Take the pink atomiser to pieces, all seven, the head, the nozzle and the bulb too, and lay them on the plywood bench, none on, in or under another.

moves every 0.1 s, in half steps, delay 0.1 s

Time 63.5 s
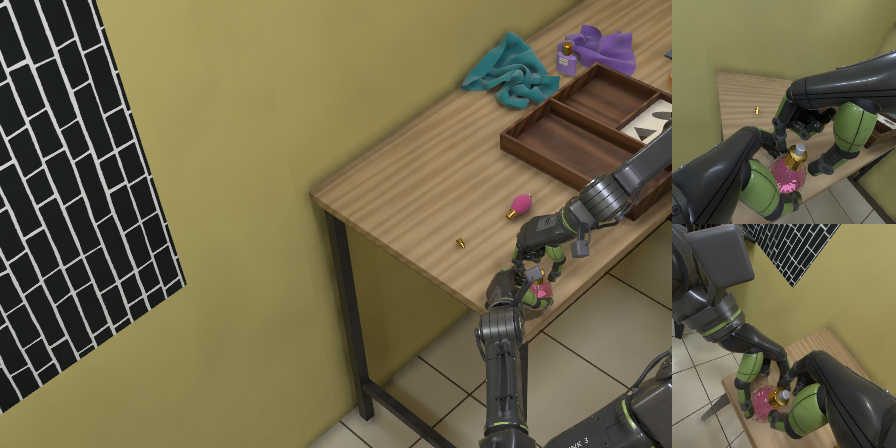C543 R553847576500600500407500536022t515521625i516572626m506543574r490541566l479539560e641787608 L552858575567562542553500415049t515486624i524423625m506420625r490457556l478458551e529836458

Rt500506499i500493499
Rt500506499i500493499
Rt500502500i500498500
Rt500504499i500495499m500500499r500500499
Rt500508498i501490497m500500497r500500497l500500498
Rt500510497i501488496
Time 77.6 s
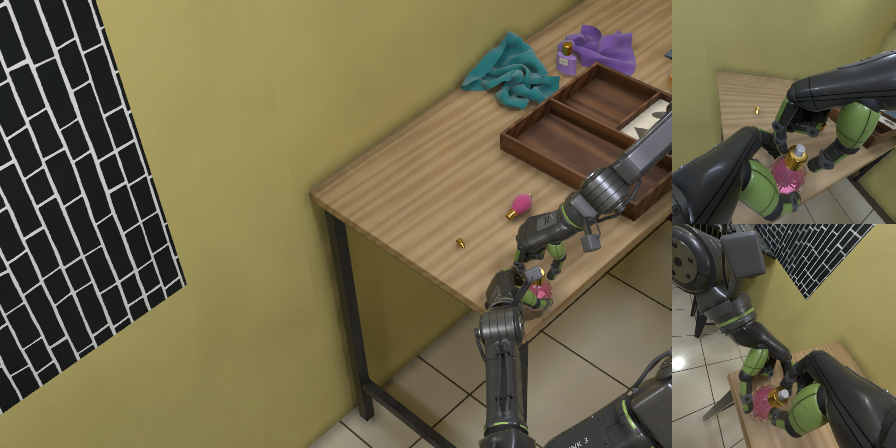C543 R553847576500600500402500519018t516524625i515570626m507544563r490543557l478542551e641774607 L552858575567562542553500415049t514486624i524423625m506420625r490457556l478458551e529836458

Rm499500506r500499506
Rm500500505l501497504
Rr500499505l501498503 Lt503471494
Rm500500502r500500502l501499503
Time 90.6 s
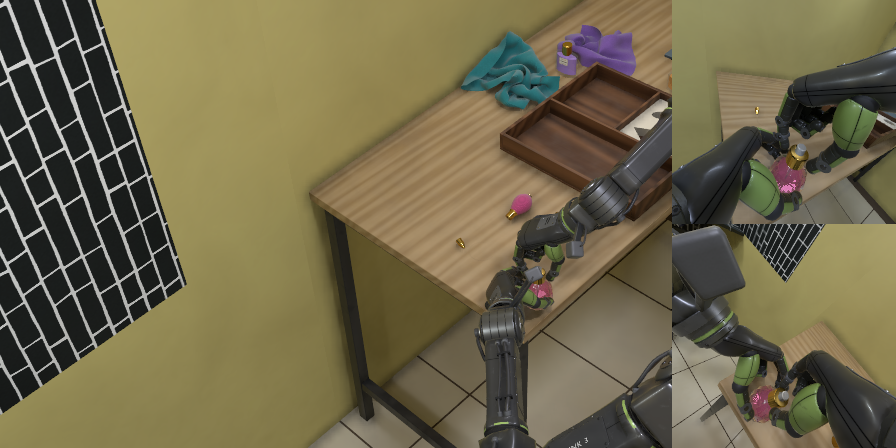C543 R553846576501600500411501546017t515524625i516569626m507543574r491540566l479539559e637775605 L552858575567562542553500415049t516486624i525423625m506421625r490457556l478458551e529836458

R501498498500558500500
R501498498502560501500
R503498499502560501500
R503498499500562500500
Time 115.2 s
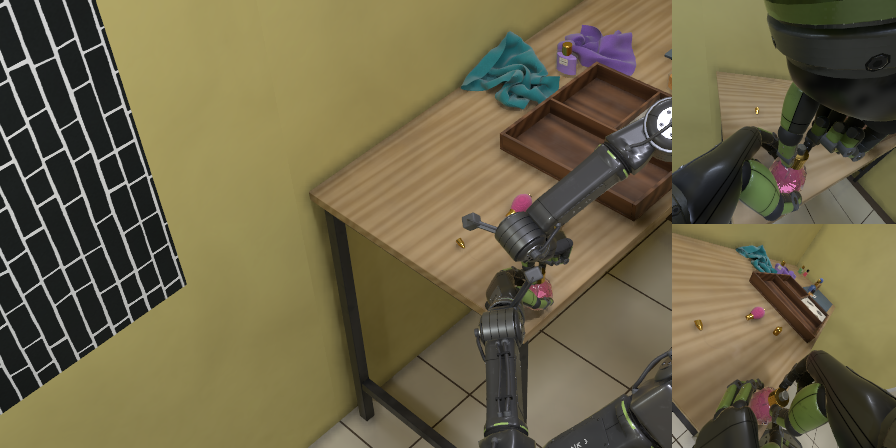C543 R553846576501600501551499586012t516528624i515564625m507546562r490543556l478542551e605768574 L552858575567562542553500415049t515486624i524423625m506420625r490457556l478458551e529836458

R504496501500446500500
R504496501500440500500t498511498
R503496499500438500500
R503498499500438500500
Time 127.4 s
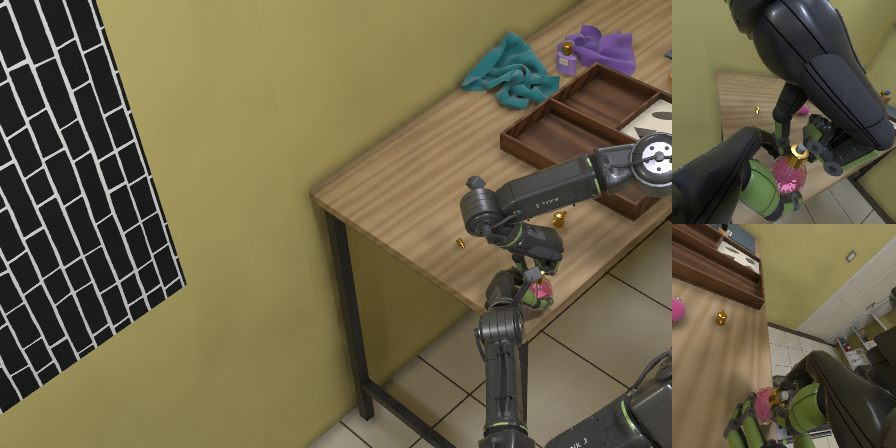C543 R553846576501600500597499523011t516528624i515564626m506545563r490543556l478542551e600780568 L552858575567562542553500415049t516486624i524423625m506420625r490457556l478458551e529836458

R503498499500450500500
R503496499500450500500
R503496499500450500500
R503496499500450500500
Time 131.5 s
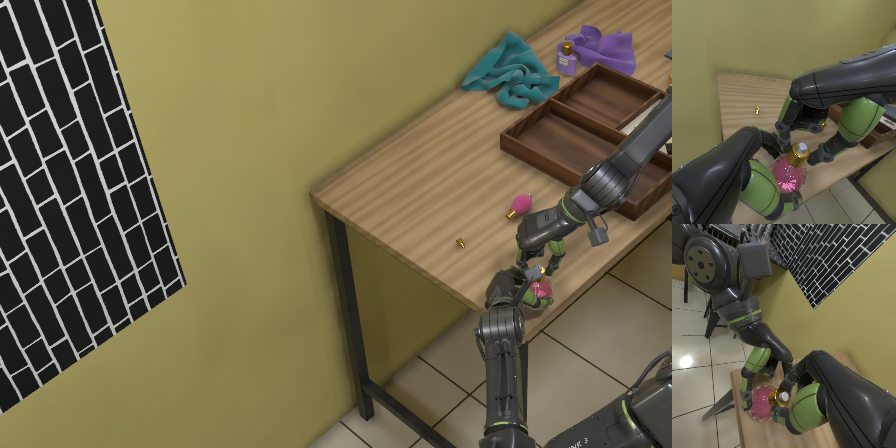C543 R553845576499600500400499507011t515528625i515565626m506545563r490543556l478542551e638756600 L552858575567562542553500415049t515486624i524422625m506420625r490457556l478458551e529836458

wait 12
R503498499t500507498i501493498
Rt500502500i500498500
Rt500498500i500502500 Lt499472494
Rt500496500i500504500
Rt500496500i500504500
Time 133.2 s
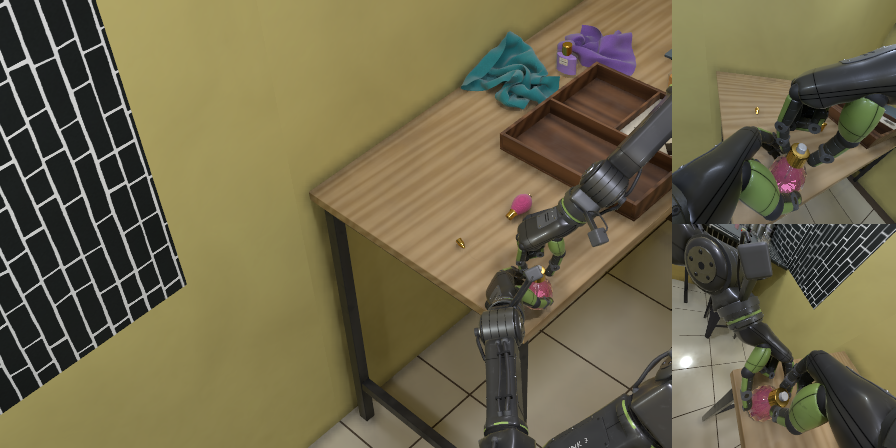C543 R553845576499600500400499507014t515527625i515566626m506545563r490543556l478542551e637756600 L552858575567562542553500415049t514486624i524422625m506420625r490457556l478458551e529836458

Ri500503500
Rm500499503r500499502l500499501
Rm500499507r500496503l501497503
Rm500498507r500499505l501498505
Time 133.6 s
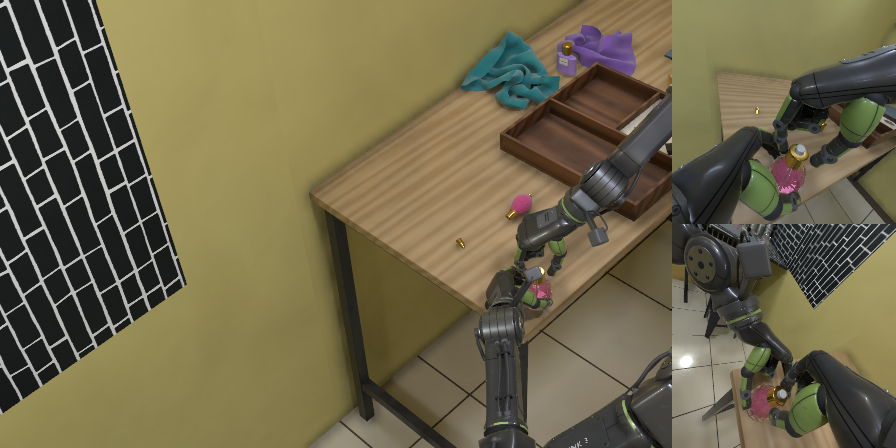C543 R553845576499600500400499507018t515524625i515570626m506544564r490542557l478541551e637756600 L552858575567562542553500415049t513486624i524423625m506420625r490457556l478458551e529836458

Rt500501500i500499500r500499504
Rm500499504r500502505l500500503 Lt502473494i499512498
Rm500500502r500499505l500501503
Rm500500502l500500503
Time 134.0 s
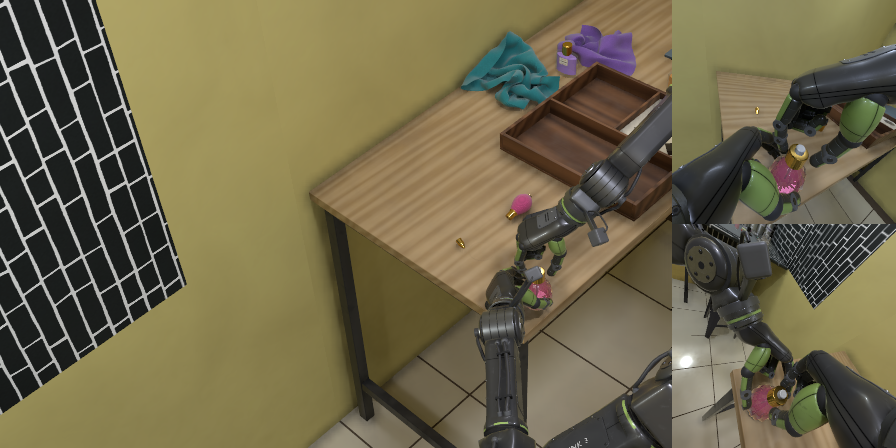C543 R553845576499600500400499507017t515524625i515570626m506542571r490541562l479539556e637756600 L552858575567562542553500415049t513486624i524423625m506420625r490457556l478458551e529836458

Rm500501502r500499503 Lt503472494
R503498499500506500500
R503498499500526500500l500500501
R503498499500542500500m500501501
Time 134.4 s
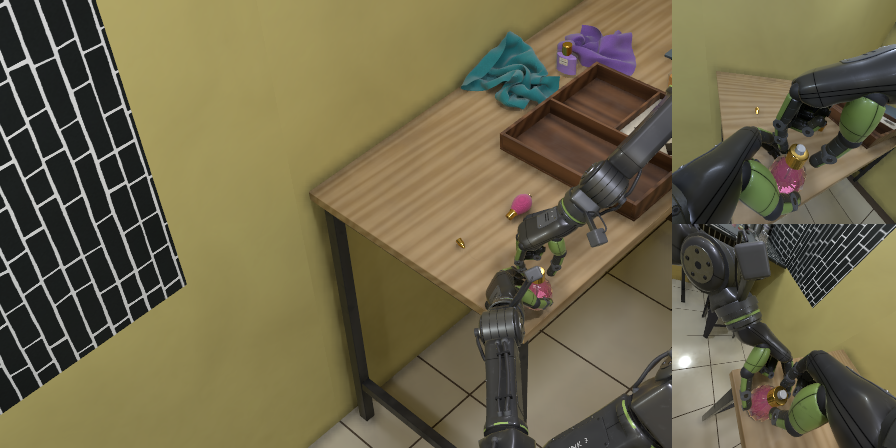C543 R553845576500600500401500512017t515524625i515569626m506543573r490540566l478539559e637757600 L552858575567562542553500415049t514486624i524423625m506420625r490457556l478458551e529836458

R503498499500548500500
R502498501500550500500
R503498499502554501500
R503498499502558501500
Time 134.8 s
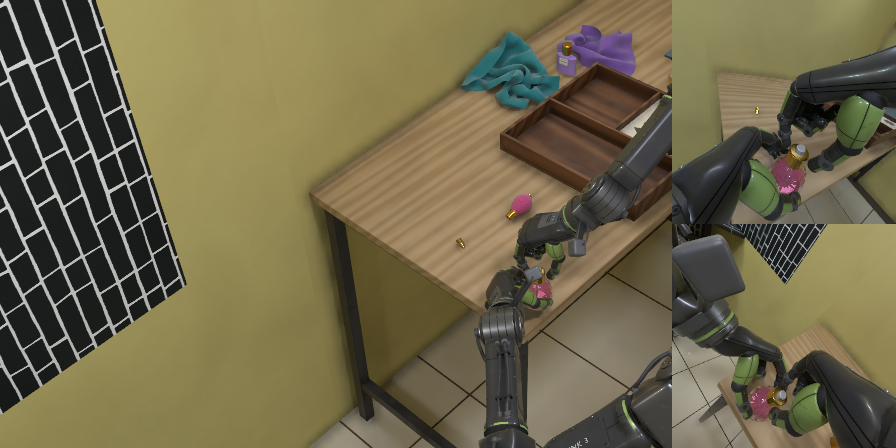C543 R553845576500600500412500547017t515524625i515569626m507544574r490540566l478539559e634759599 L552858575567562542553500415049t514486624i524423625m506420625r490457556l478458551e529836458

R503498499500558500500
R503498499500558500500
R501498498500560500500 Lt504472494i498513498
R503500499500560500500
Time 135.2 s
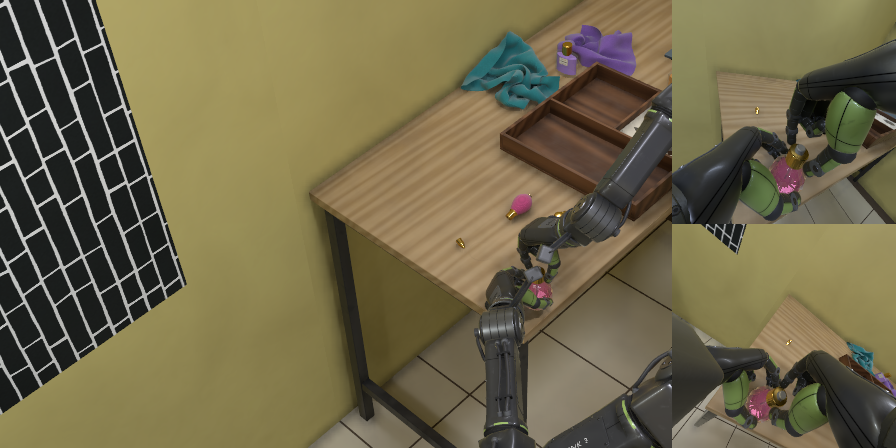C543 R553845576500600501441499581017t515524625i515569626m507544574r490540566l478539559e626760594 L552858575567562542553500415049t514486624i524423625m506420625r490457556l478458551e529836458

R502498501500560500500
R502498501500560500500
R503498499502560501500
R503498499500560500500
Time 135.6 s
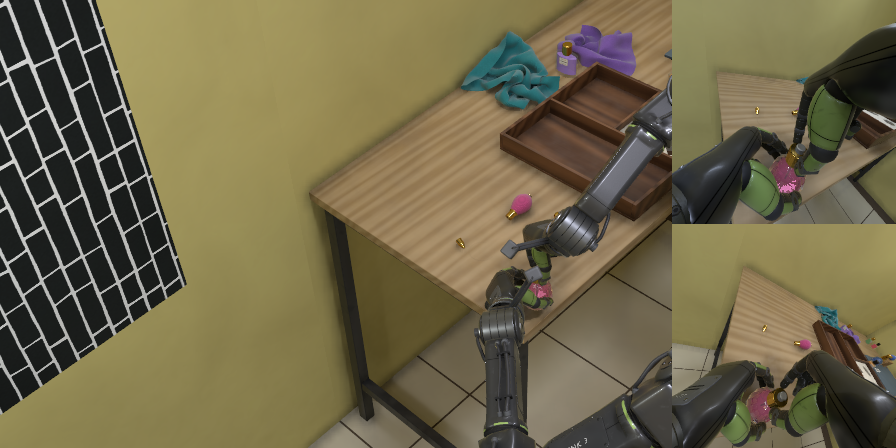C543 R553845576500600501484499599017t515524625i515569626m507544574r490540566l478539559e617763587 L552858575567562542553500415049t515486624i523423625m506420625r490457556l478458551e529836458

R503498499500560500500
R504498501501560498500
R504498500501556498500
R502498501500554500500
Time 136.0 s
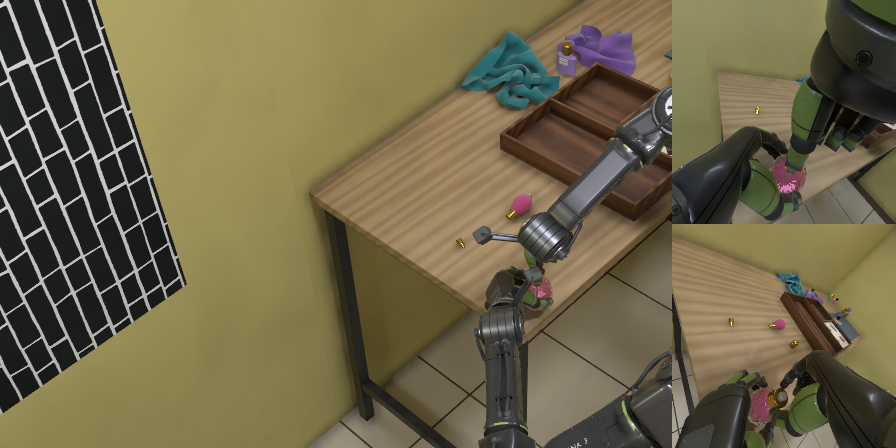C543 R553845576501600501529499596017t515524625i515569626m507544574r490540566l478539559e610767581 L552858575567562542553500415049t515486624i523423625m506420625r490457556l478458551e529836458

R502498501499554502500
R502498501500554500500
R503498499500552500500
R503498499500550500500
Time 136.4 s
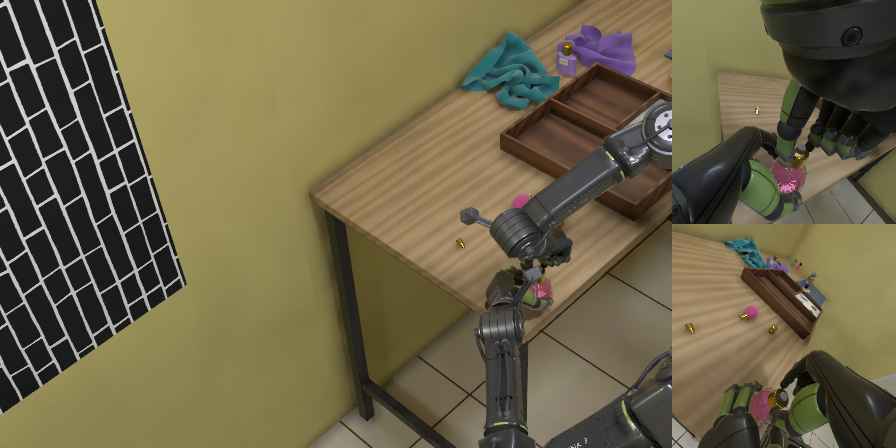C543 R553845576501600500566499575017t515524625i515569626m507544574r490540566l478539559e606773576 L552858575567562542553500415049t515486624i523423625m506420625r490457556l478458551e529836458

R504498501500548500500
R504500500500548500500
R503498499502548501500
R503498499500546500500
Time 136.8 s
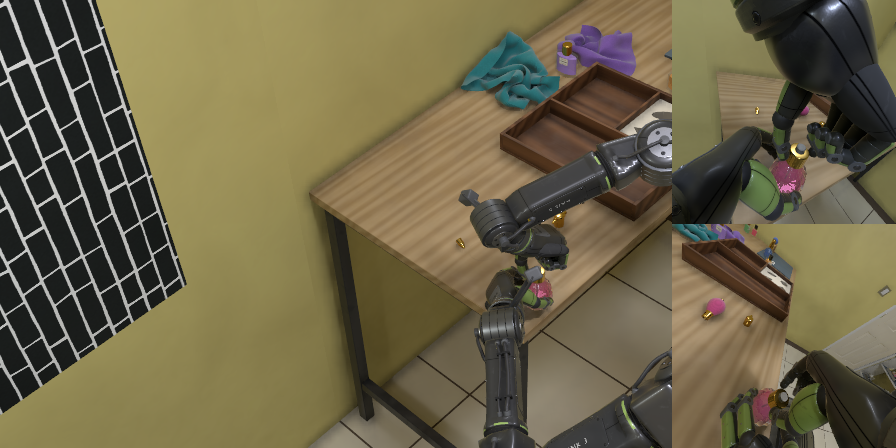C543 R554845576501600500589499546017t515524625i515569626m507544574r490540566l478539559e603778573 L552858575567562542553500415049t515486624i523423625m506420625r490457556l478458551e529836458

R504498500500544500500
R504498500500542500500
R504498501499540502500
R504500500499540502500
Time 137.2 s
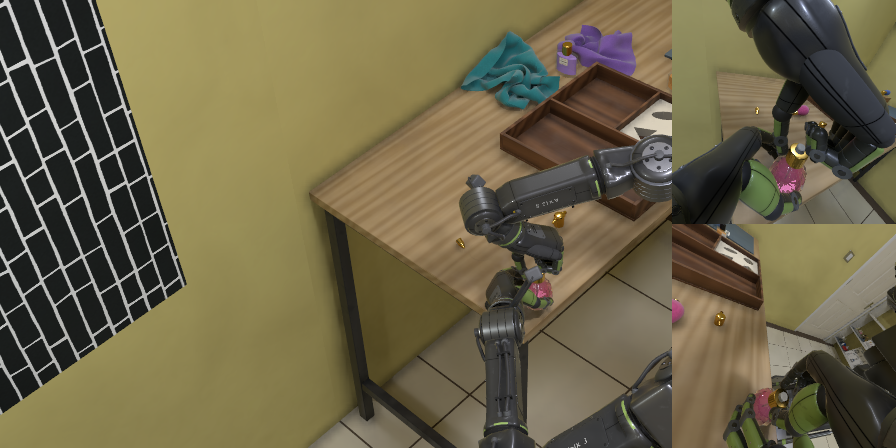C543 R553845576501600500599499514017t515524625i515569626m507544574r490540566l478539559e600783569 L552858575567562542553500415049t515486624i523423625m506420625r490457556l478458551e529836458

R504498500502536501500
R503496499502522501500
hold
R504498501
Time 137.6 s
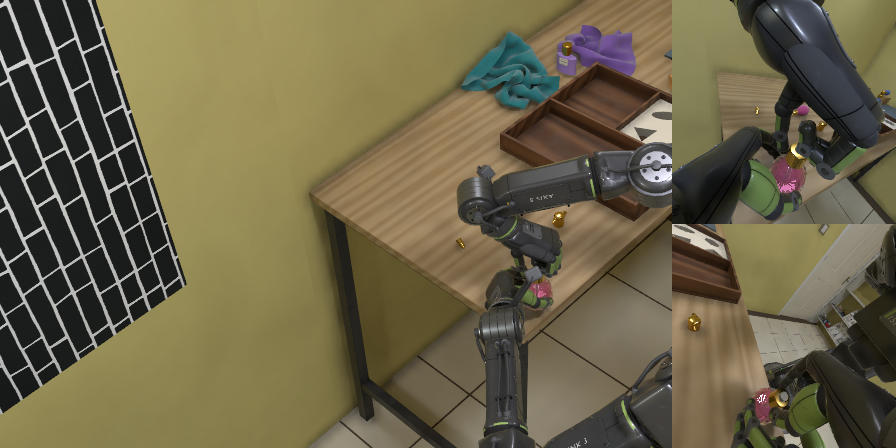C543 R553845576501600500600499493017t515524625i515569626m507544574r490540566l478539559e599785566 L552858575567562542553500415049t515486624i523423625m506420625r490457556l478458551e529836458

hold
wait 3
Rt500507500i500493500
hold
Rt500507500i501493500
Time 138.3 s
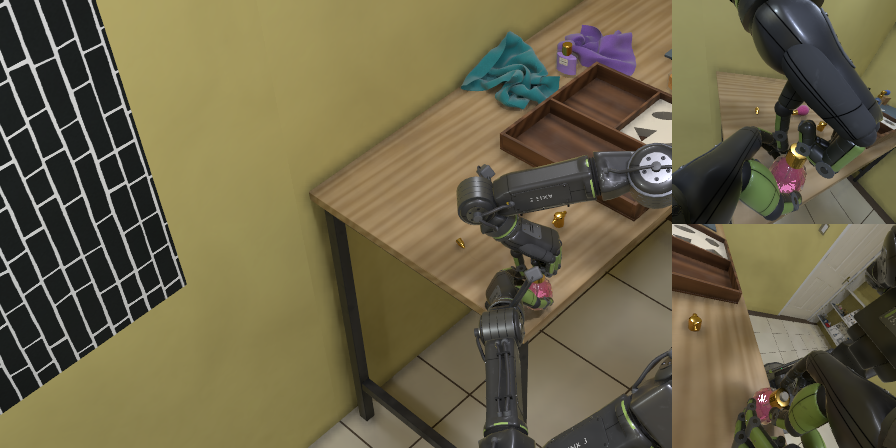C543 R553845576501600500600499493015t515525625i515568626m507544574r490540566l478539559e599785566 L552858575567562542553500415049t515486624i523423625m506420625r490457556l478458551e529836458

Rt500504499i501495499
Rt500508497i501491497m500500499r500500498l501500499
Rt501511496i502488496m500500497r500500497l501500497
hold
Rm500500497r500500497 Lt502471493i499513498
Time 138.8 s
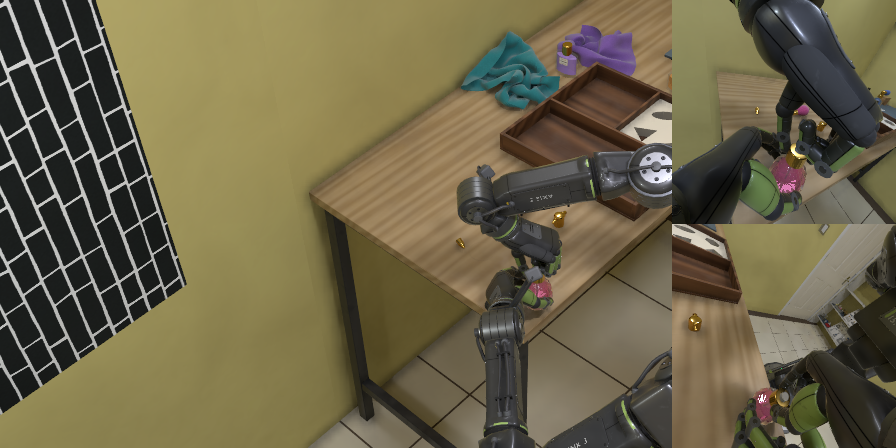C543 R553845576501600500600499493011t515528624i515565626m507544572r490540564l479539557e599785566 L552858575567562542553500415049t515486624i523423625m506420625r490457556l478458551e529836458

Ri501489497m500500497r500500497l501500498
Rt500508498i500492498m500500497l501501498
Rt500505499i500495499m500500497r500500497l500500498
Rm500500497r500501498l500501498
Rm500500499
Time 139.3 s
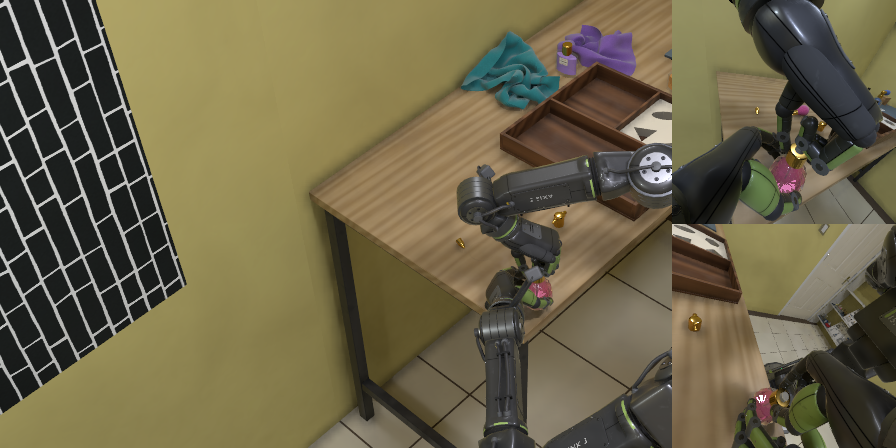C543 R553845576501600500600499493011t515528624i515565626m507544568r490540561l479540555e599785566 L552858575567562542553500415049t515485624i524422625m506420625r490457556l478458551e529836458

Rl500501500
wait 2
R505498498500496500500
R505498498500482500500
R504496500500468500500 Lt502472494
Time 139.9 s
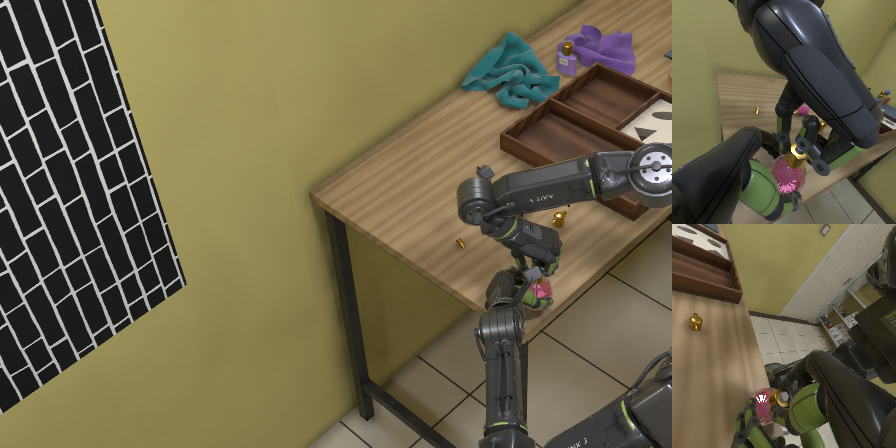C543 R553846576501600500600499496012t516528624i515565626m507544567r490541560l479541554e599784566 L552858575567562542553500415049t515485624i524423625m506420625r490457556l478458551e529836458

R504496500500466500500
R504498500500478500500
hold
hold
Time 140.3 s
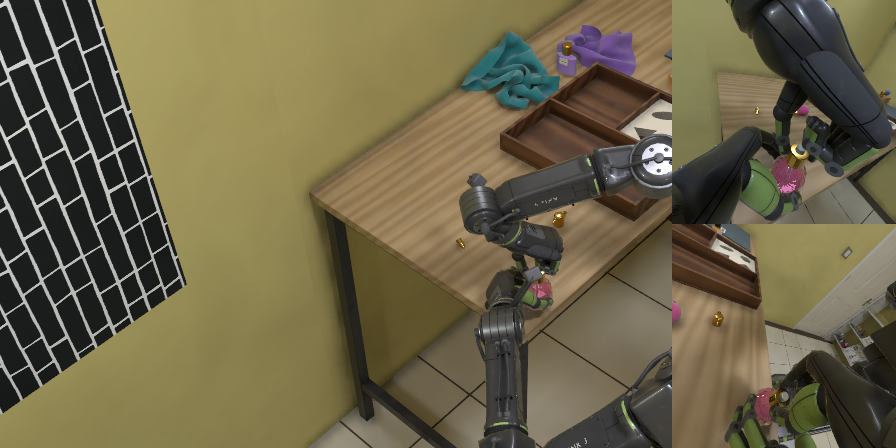C543 R553845576501600501599499516012t516528625i515565626m507544567r490541560l479541554e600781568 L552858575567562542553500415049t515486624i524423625m506420625r490457556l478458551e529836458

Lt502473494i499512498
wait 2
R504496500
hold
R503494499e500510500
hold
R504494500
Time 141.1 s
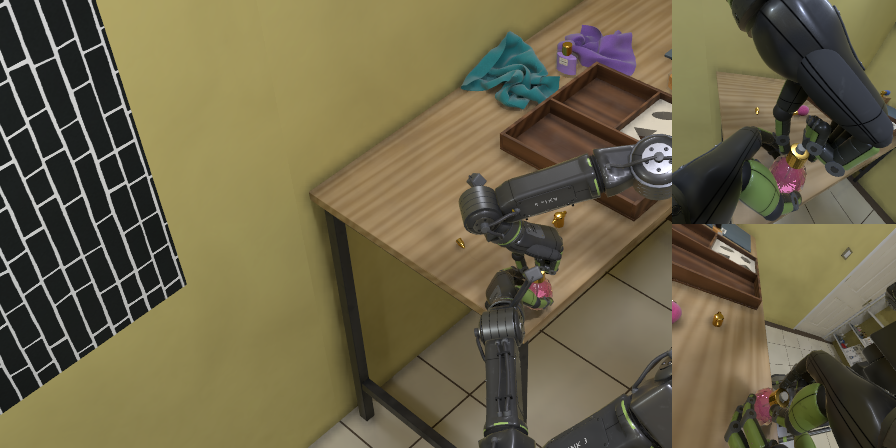C543 R553845576501600500599499515012t516528625i515565626m507544567r490541560l479541554e600782568 L552858575567562542553500415049t515486624i524423625m506420625r490457556l478458551e529836458

Rt498506499i501493498r499500501l500499501
R504498500t498508498i501492498r499501500l500499500
Ri501491498m500500499r500501499l500500499
Ri501492498r500501498
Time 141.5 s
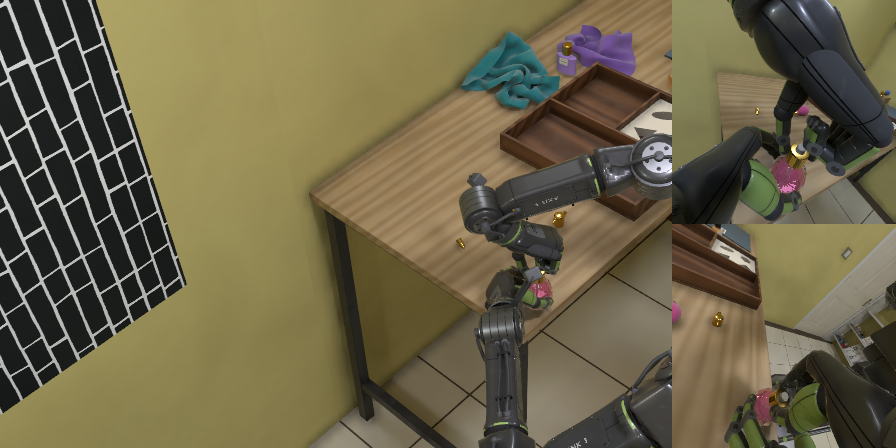C543 R553845576501600501599499515012t515528625i515565626m507544567r490541560l478540554e600782568 L552858575567562542553500415049t515486624i524423625m506420625r490457556l478458551e529836458

Rm500500498
hold
hold
Rt499509498m500501499r500501499l501501499
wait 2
Rt500509498i501491498r500500499
Rt500510497i501490497m500500499l500500499
Rt501511497i502489497r500500499
hold
Rr500501499
Rm500500499
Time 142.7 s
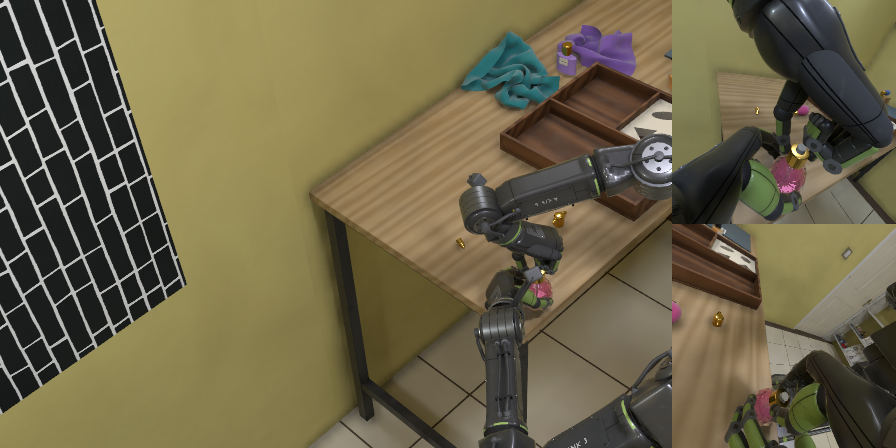C543 R553845576501600501599499515011t516528624i516564626m507545563r490543556l478542551e600782568 L552858575567562542553500415049t515486624i524423625m506420625r490457556l478458551e529836458

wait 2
Rt500507498i501493498
Rt500501500i500499500
Rt500498500i500502500
Rt500496500i500504500m500500501
Rt500496500i500504500
Ri500503500
Rt499500500i500502500m500499504r500499502l500499502
Rm500499507r500498506l500499503
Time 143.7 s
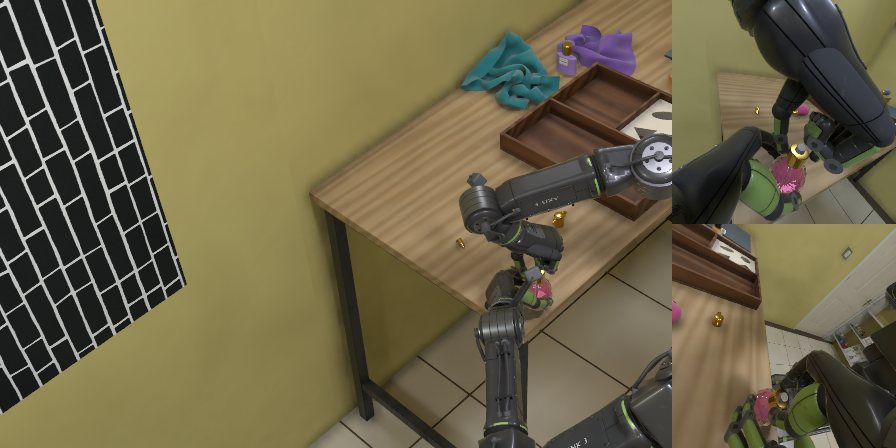C543 R553845576501600501599499515018t516523625i515569626m507545563r490543556l478542551e600782568 L552858575567562542553500415049t515486624i524423625m506420625r490457556l478458551e529836458

Rm499499507r500499504l501497504
Rm499500506r500498506l501499505
Rm500499503r500499505l500500503
Rm500500502r500498503l500500503
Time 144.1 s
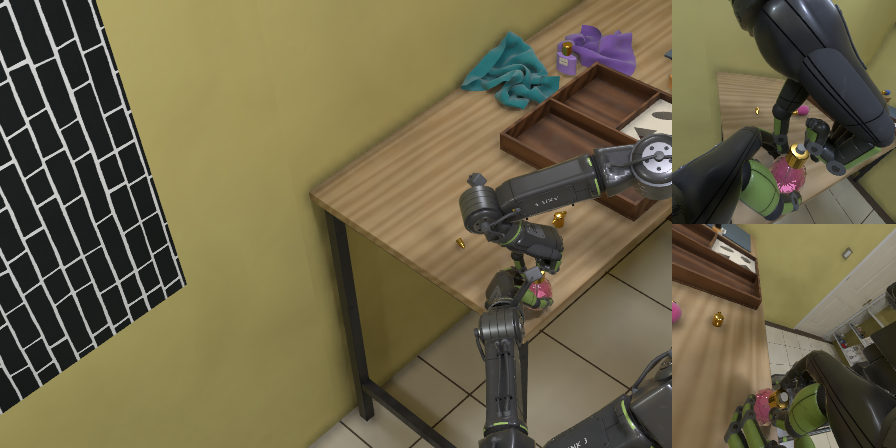C543 R553845576501600501599499515018t515524624i516570626m506543571r490541561l479539556e600782568 L552858575567562542553500415049t515486624i524423625m506420625r490457556l478458551e529836458

Rm500500502r500500502
Rt500505500i500493500l500499502
R503498499
Rt500505500
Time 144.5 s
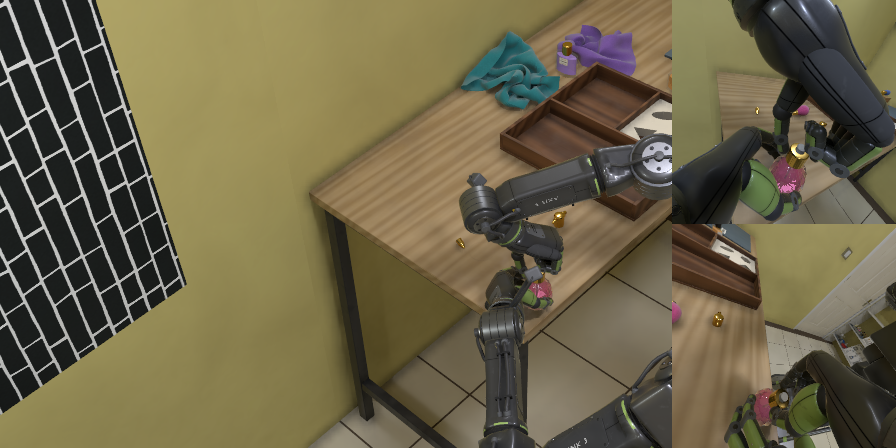C543 R553845576501600501599499515014t515526625i516567626m506543574r490540566l479539559e600782568 L552858575567562542553500415049t515486624i524423625m506420625r490457556l478458551e529836458

Rt500503499i500496498
Rt501507498i501492497m500500498r500500498l501501498
Rt500509497i501491497m500500497r500500497
Rt500511497i501490497l501501497
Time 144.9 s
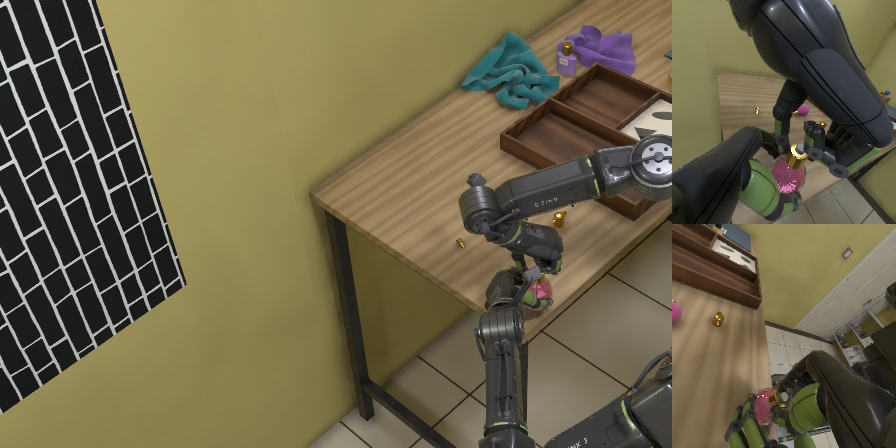C543 R553845576501600501599499516011t515528624i516565625m506543572r490540564l479539558e600782568 L552858575567562542553500415049t515486624i524423625m506420625r490457556l478458551e529836458

Rm500500497r500500497
Rt501511497i501489497m500500497r500500497l500500498
Rm500500497l500500498
Rm500500497r500500497l500500498
Rm500500497l500501498
Rm500500497r500501497l500501498
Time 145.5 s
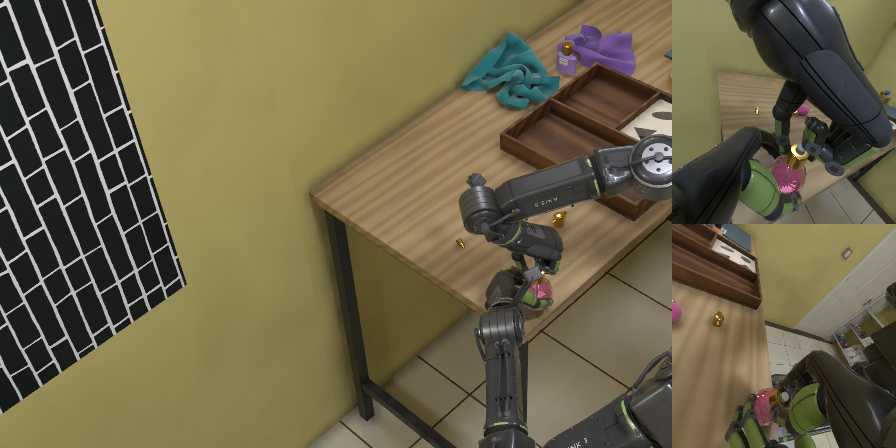C543 R553845576501600501599499515011t515528624i515565625m506543568r491540560l479540555e600782568 L552858575567562542553500415049t514486624i524423625m506420625r490457556l478458551e529836458

Lt504473494
R504498500500498500500m500500497r499501498l500501498
R504498500500496500500e503510503
R503498499499494502500
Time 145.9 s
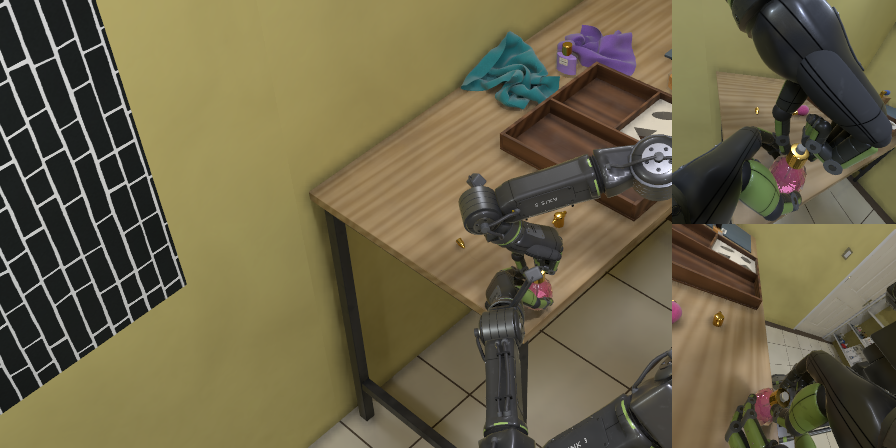C543 R553845576501600501599499516011t515528624i515564625m506544565r490541557l479541552e600782568 L552858575567562542553500415049t515486624i524423625m506420625r490457556l478458551e529836458

R503498499499490502500m500502499r500501499
R503498499500486500500
R504498500500484500500e500502504
R504498500499480502500
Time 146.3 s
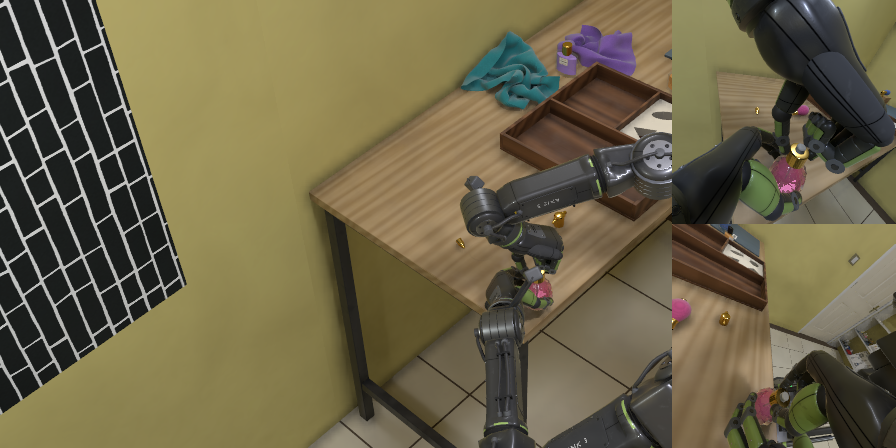C543 R553845576501600500597499523011t516528624i515564625m507545563r490542556l478542551e601782569 L552858575567562542553500415049t515486624i524423625m506420625r490457556l478458551e529836458

R504498500499478502500t499510497r500501499e507506516
R504498500500476500500
R504498500500472500500e511510517
R503496499499468502500
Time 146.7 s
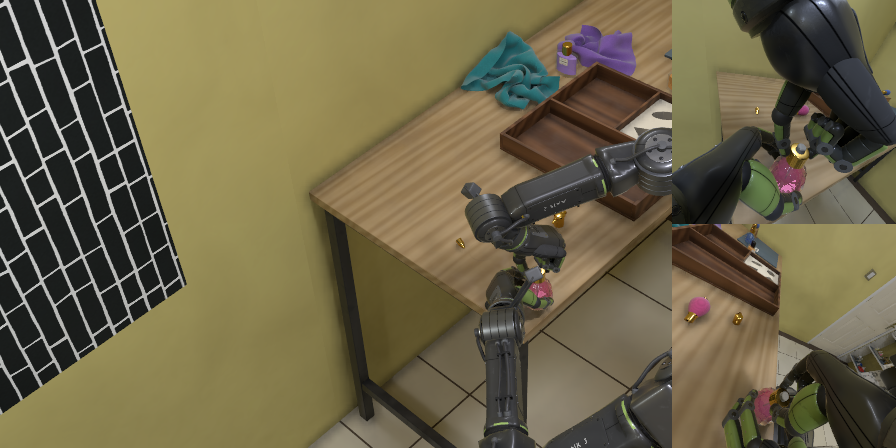C543 R553845576501600500592499539011t516528624i515564625m507545562r490543556l478542551e602783573 L552858575566562542553500415049t516486624i524423625m506421625r490457556l478458551e529836458

R503498499499466502500t498510498e512508520
R503498499499464502500
R503496497500462500500
R503496499500462500500e512502518
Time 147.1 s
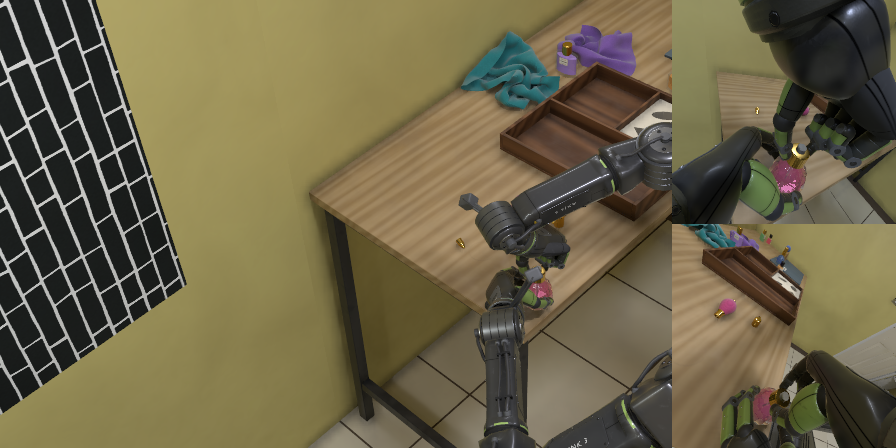C543 R553845576499600499579501561012t516528624i515564625m507545562r490543556l478542551e605784577 L552858575566562542553500415049t516486624i524423625m506421625r490457556l478458551e529836458

R503498499500462500500 Lt501473494
R503498499500462500500
R503496499500462500500e516494519
R504498500499462502500e518506524
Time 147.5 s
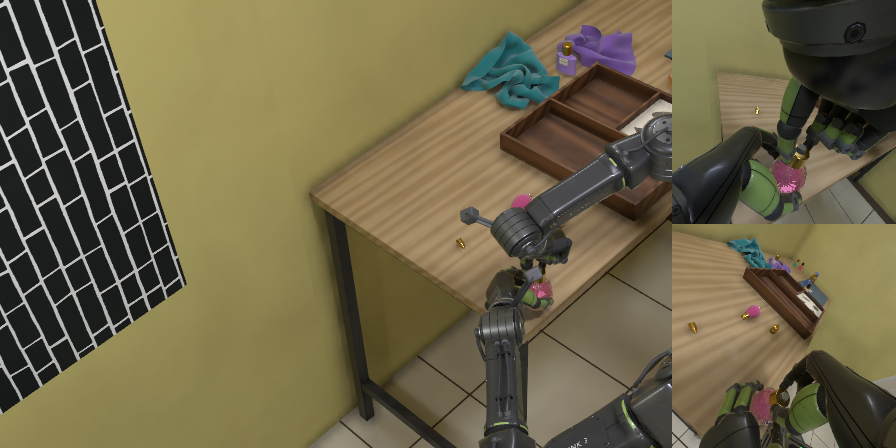C543 R553845576500600500558500582012t516528624i515564625m507545562r490543556l478542551e608783581 L552858575567562542553500415049t515486624i524423625m506421625r490457556l478458551e529836458

R504498500499462502500e518512524
R503498499500462500500
R503498499500462500500t498511497i502489497e516500519
R504496501500462500500
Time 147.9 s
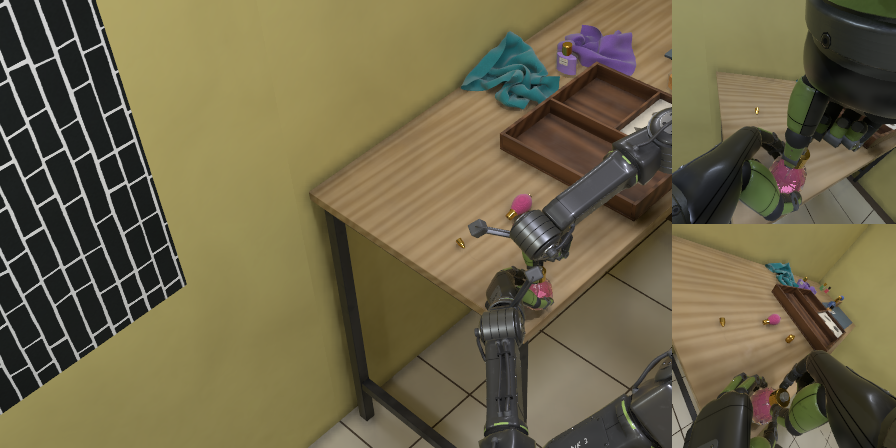C543 R553845576500600499532501595012t516528624i515564625m507545562r490543556l478542551e611784586 L552858575566562542553500415049t515486624i524423625m506421625r490457556l478458551e529837458

R504498500500462500500e517480517
R503498499500462500500
R503496499500462500500
R504498501499464502500
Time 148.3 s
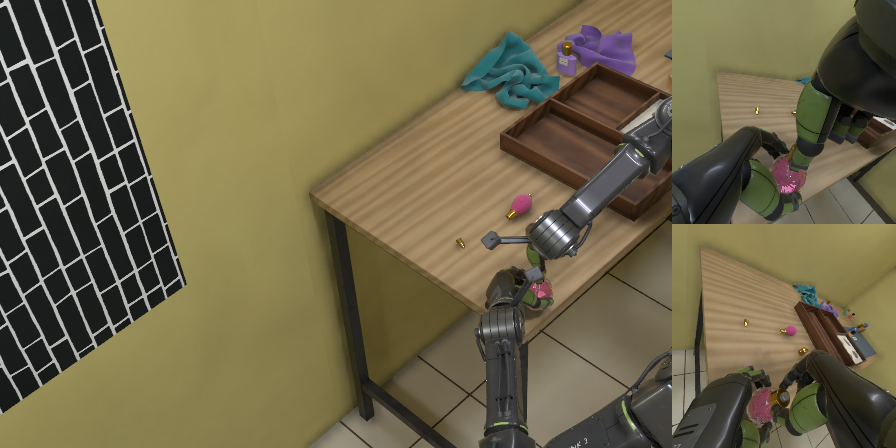C543 R553845576500600499503501600011t515529624i515565625m507545562r490543556l478542551e615781590 L552858575567562542553500415049t515486624i524423625m506421625r490457556l478458551e529836458

R502498501499464502500
R503498499500462500500
R503498499500462500500
R504496500500462500500e529502524
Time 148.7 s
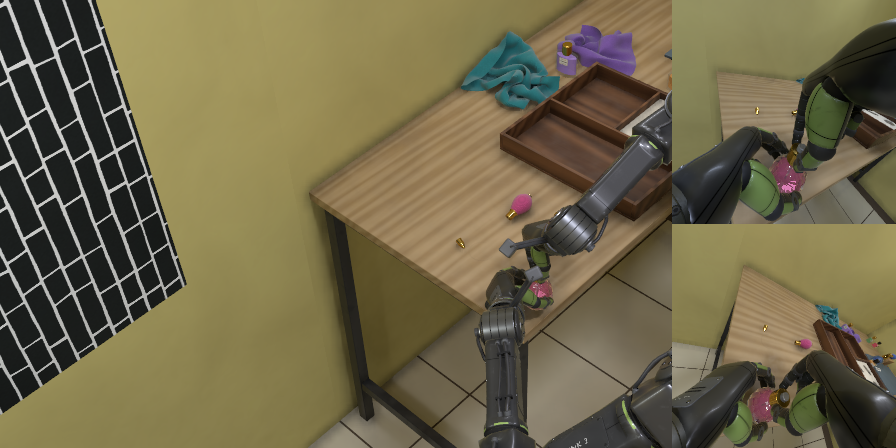C543 R553845576500600499475501597011t515529624i515565625m507545562r490543556l478542551e620778595 L552858575567562542553500415049t515486624i524423625m506421625r490457556l478458551e529836458

R504496501500462500500
R502498501499462502500
R503498499499462502500
R504496500500462500500
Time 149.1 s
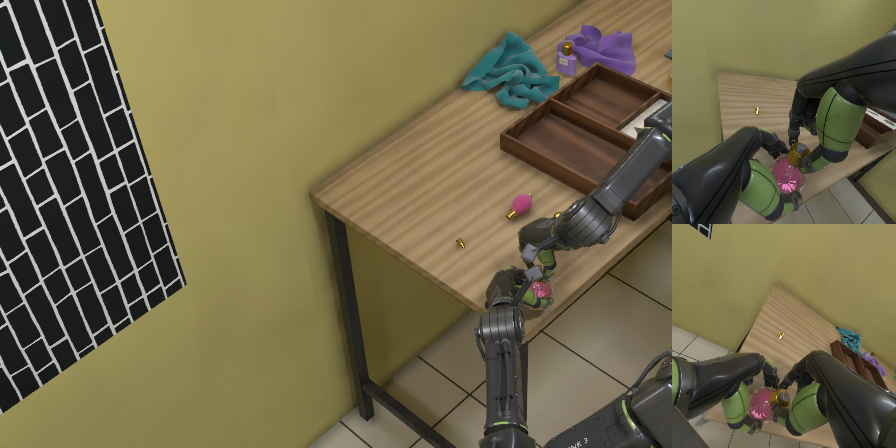C543 R553845576500600499448501585011t515528624i515564625m507545562r490543556l478542551e626778599 L552858575567562542553500415049t516486624i524423625m506421625r490457556l478458551e529836458

R504496501500464500500
R502498501500464500500
R502498501500466500500
R504496501499470502500
